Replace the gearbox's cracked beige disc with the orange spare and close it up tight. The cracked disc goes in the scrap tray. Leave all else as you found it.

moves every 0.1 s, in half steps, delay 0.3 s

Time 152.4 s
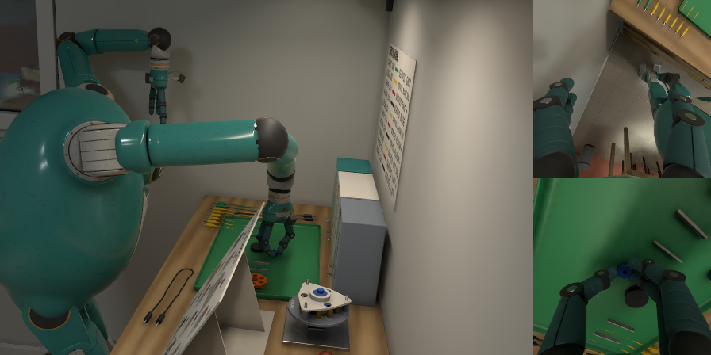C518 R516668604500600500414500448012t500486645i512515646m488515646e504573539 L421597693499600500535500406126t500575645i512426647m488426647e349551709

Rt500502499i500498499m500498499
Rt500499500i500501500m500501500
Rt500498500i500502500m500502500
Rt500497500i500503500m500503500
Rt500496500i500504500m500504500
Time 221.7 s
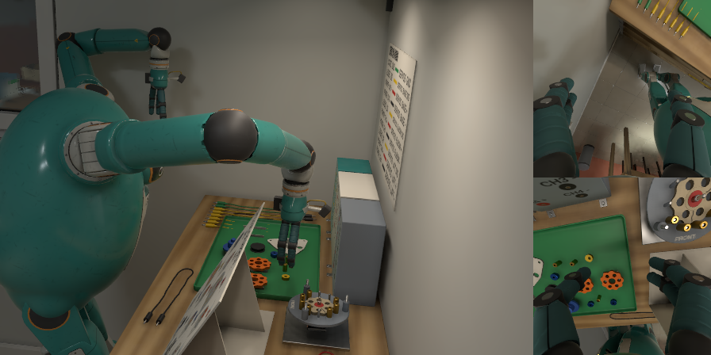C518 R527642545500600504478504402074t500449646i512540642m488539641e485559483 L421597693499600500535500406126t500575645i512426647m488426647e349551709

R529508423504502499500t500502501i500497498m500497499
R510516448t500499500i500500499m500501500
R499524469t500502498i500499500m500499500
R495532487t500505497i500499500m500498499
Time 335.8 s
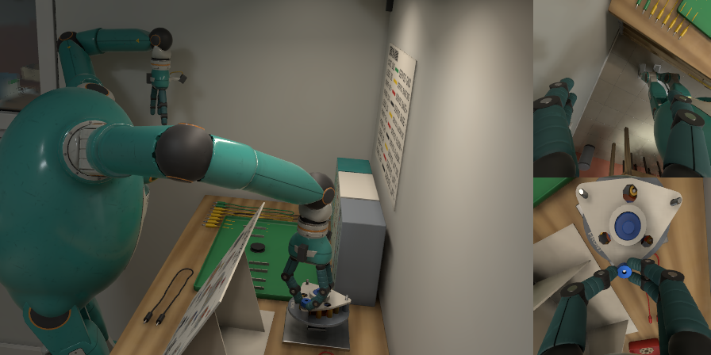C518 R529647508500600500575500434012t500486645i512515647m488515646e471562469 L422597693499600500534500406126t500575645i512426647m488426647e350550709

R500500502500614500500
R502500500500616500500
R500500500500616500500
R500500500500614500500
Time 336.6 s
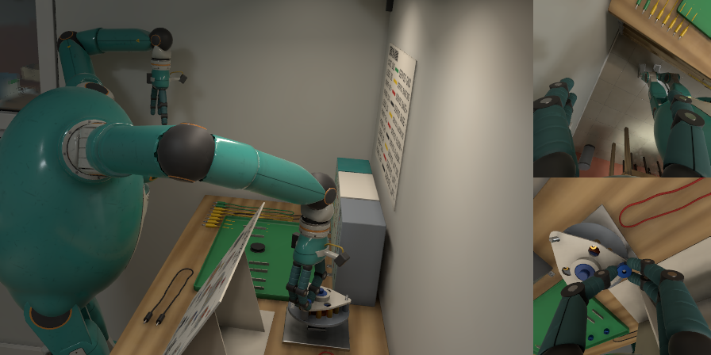C518 R530648508500600500423500436012t500486646i512514647m488515647e472561469 L422597693499600500534500406126t500575645i512426647m488426647e350550709

R500500500500614500500
R498500500500614500500
R498500500500614500500
R498500500500616500500e499494502 Le500500498
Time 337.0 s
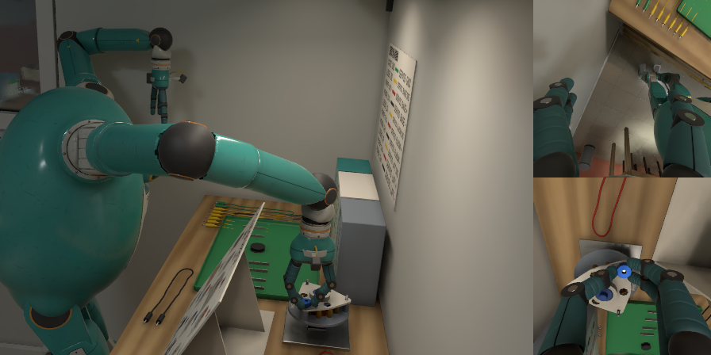C518 R530647508500600500401500516012t500486646i512514647m488515647e472561469 L422597693499600500534500406126t500575645i512426647m488426647e350550709

R498500500502606500500
R499498502502566500500
R500498502500524500500
hold
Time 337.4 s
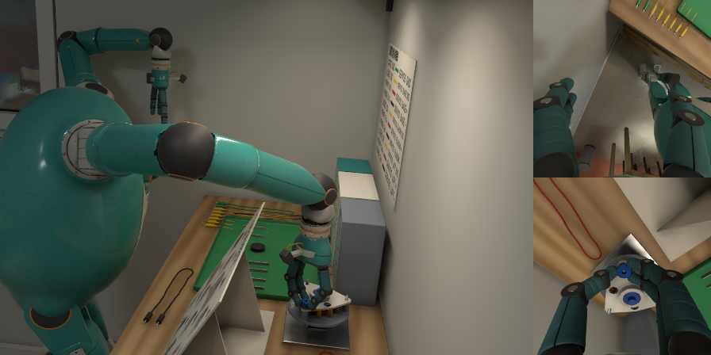C518 R530648507500600499447500585011t500486646i512514647m488515647e472561469 L422598693499600500534500406126t500575645i512426647m488426647e350550709

hold
R500500502500496500500t500509496i500495498m500493497
R500500502500486500500t500503499i500498499m500498499
R500500502500448500500t500499500i500501500m500501500
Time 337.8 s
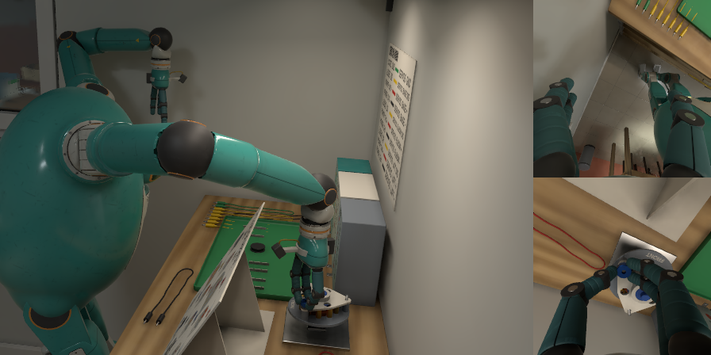C518 R530647507500600500465500594012t500486646i512514647m488515647e472560469 L422597693499600500534500406126t500575645i512426647m488426647e350550709

R503500503502406500500t500498500i500502500m500503500
R503500503502388500500t500497500i500503500m500504500
R500500502500386500500t500497500i500504500m500505500e500496502 Le500500498
R500500502500384500500t500495499i500504499
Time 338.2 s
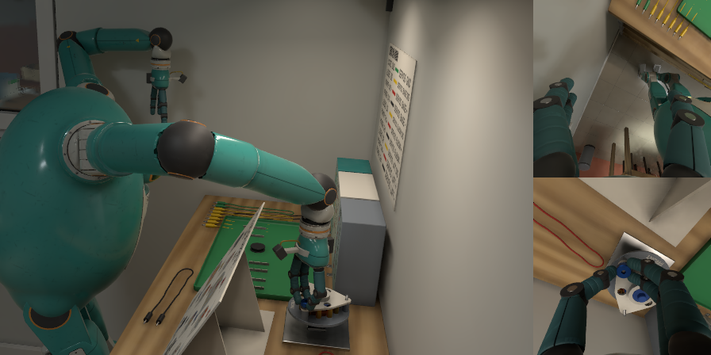C518 R530647507500600500441500581014t500484646i512515647m488515647e472561469 L422597693499600500534500406126t500575645i512426647m488426647e350550709

R501498504500384500500t500497500
R500498500500386498500i500501500
R498500500500386500500
R496502501500384500500
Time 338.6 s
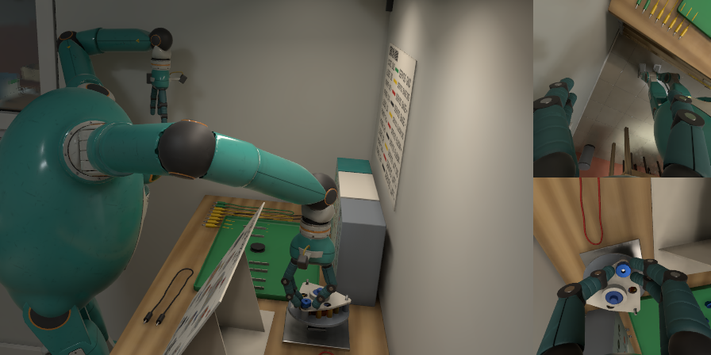C518 R530647508500600500400500507023t500479646i512519647m488520647e472561470 L422598693499600500534500406126t500575645i512426647m488426647e350550709

R499500502500384500500t500500499
R498500500500384500500e502496500
R498500500500384500500 Le501506504
R498500500500384500500
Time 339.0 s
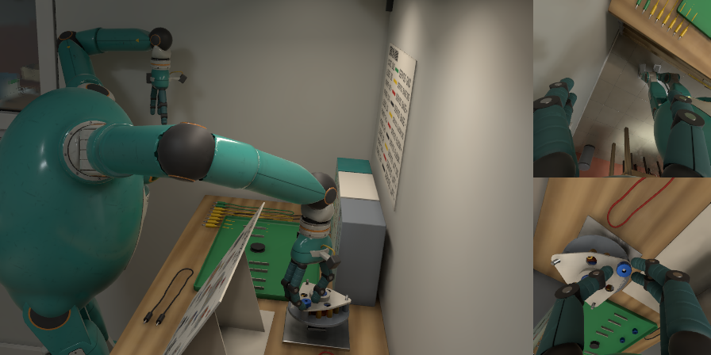C518 R530647508500600500430500429024t500479646i512520647m488520647e472562469 L422597693499600500534500406126t500575645i512426647m488426647e350550709

R496504499498386500500
R500496498500386498500e494498499
R498500499500384500500
R498500499500384500500
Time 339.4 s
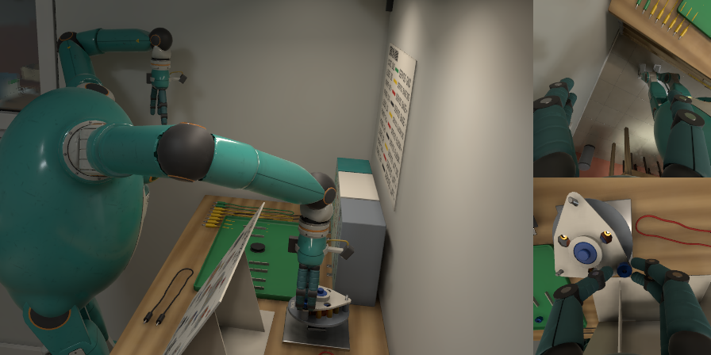C518 R529648509500600500509500400024t500479645i512520647m488520647e472562469 L422598693499600500534500406126t500575645i512426647m488426647e350551709

R500500498500386500500
R500500498500386500500
R499500496500384502500e499498502
R501500498500384500500
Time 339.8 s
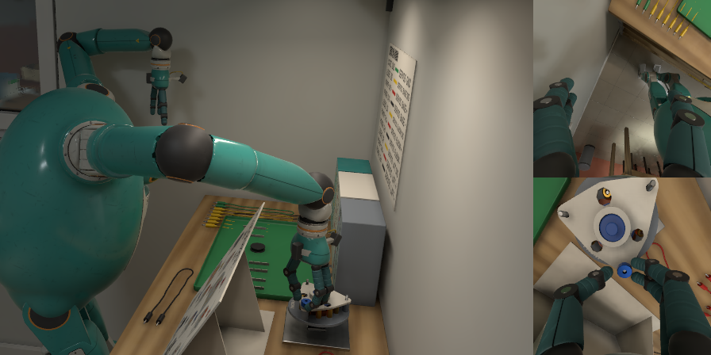C518 R529647508500600500582499442024t500479645i512520647m488520647e471562468 L422597693499600500534500406126t500575645i512426647m488426647e350551709

R502500500500392500500
R500504498498434500500
R500500500500476500500
R500498500
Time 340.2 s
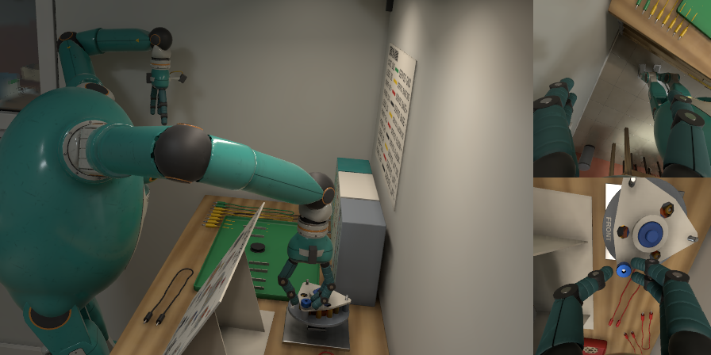C518 R529647508500600500597500524024t500479645i512520647m488520647e471562468 L422597693499600500534500406126t500575645i512426647m488426647e350550709

hold
hold
hold
R500500500500504500500t500508501i500495500m500494500
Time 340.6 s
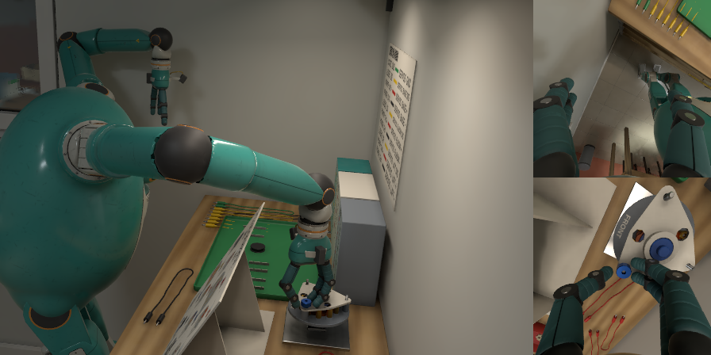C518 R529647508500600500590500543024t500479645i512520647m488520647e471562468 L422597693499600500534500406126t500575645i512426647m488426647e350550709

R500500500500506500500t500510501
R500500500500508500500t500505500i500494500
R500500500500516500500i500494500m500494500
R500502500500552500500t500505498i500498499m500497499
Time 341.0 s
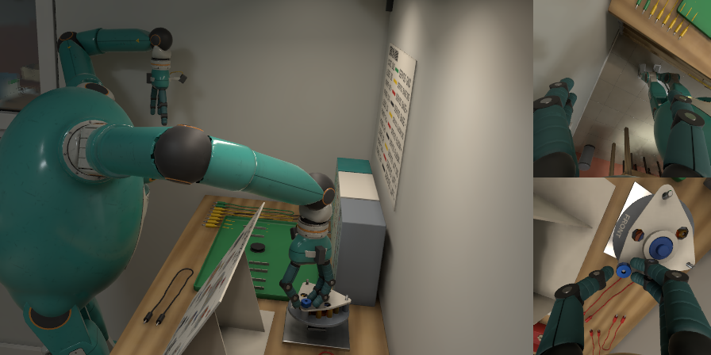C518 R529647508500600500591500541016t500484646i512517647m488517647e471562468 L422597693499600500534500406126t500575645i512426647m488426647e350550709

R500502500500592500500t500510497i500496498m500495498
R499500502500610500500t500514495i500494497m500493497e503494503 Le500500498
R500500502500614500500i500493497m500492497
R502500501500616500500i500492497m500491496
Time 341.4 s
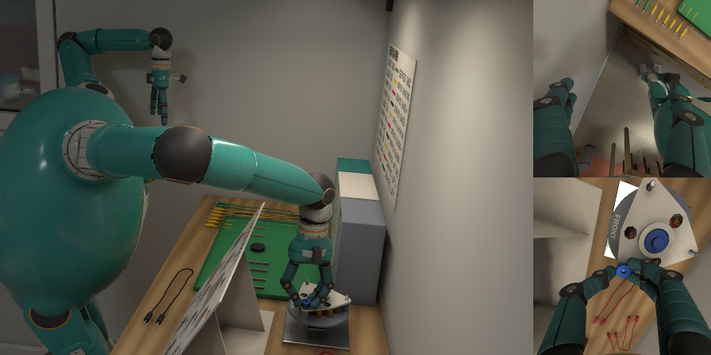C518 R529647508500600500600500503013t500485646i512515647m488515647e471562468 L422597693499600500534500406126t500575645i512426647m488426647e350550709

R502500501500616500500
R502500501500614500500
R502500501500614500500
R502500500500616500500e504494501
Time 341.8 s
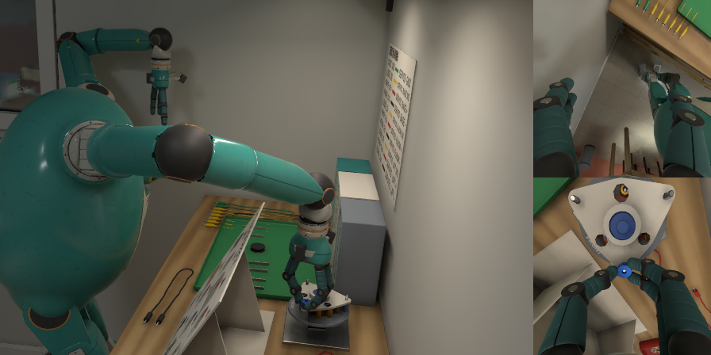C518 R529647508500600500568500426011t500486646i512515646m488515647e471562469 L422597693499600500534500406126t500575645i512426647m488426647e350550709

R502500500500616500500
R502500500500614500500
R502500500500614500500
R502500500500614500500
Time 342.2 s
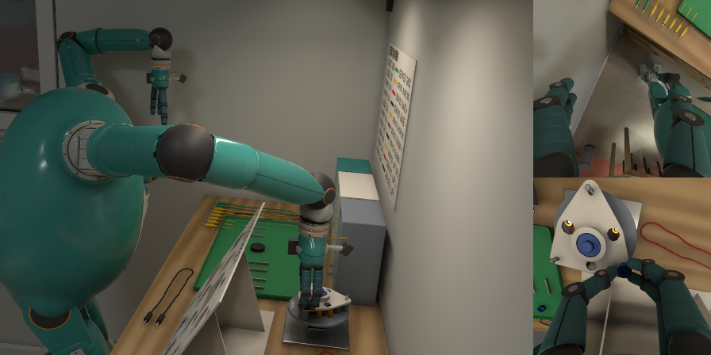C518 R530647508500600500488500401011t500486646i512515646m488515646e472561469 L422597693500600500534500406126t500575645i512426647m488426647e350550709

R500500498500616500500e501494504 Le500500498
R500500498500616500500
R500500498500614500500
R500498498500614500500
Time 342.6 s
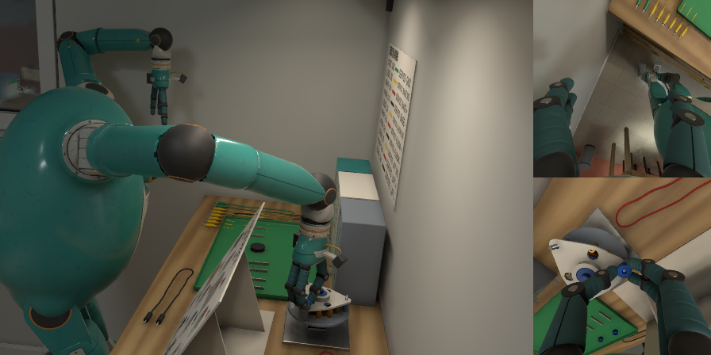C518 R530648508500600500417500444011t500486646i512515646m488515646e472561469 L422597693499600500534500406126t500575645i512426647m488426647e350550709

R500500498500616500500
R500500498500614500500
R498498499500614500500
R498500499500616500500e499494502 Le500500498
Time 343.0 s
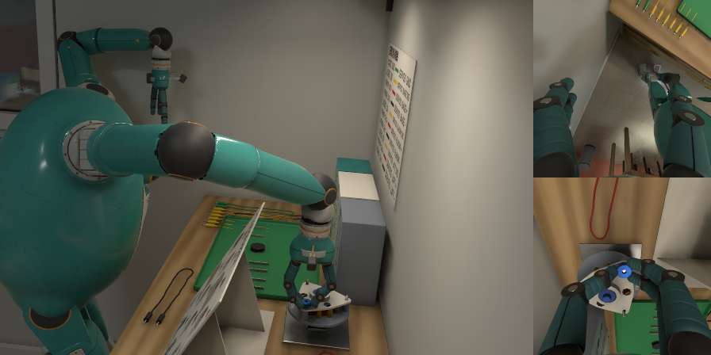C518 R530648508500600500404500527011t500486646i512515646m488515646e472561469 L422597693499600500534500406126t500575645i512426647m488426647e350550709

R498500500502606500500
R498498500502566500500
R500498500500524500500
R500500502
